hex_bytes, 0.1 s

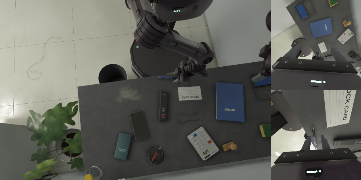R 225 1043 321, -24 97 3, -9 0 -100, 34. L 481 717 269, 7 100 -3, -41 0 -91, 110. Camera 1082, 0 97 23, 100 0 0

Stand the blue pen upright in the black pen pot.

8177F1813800800800B0D800800800800800800000
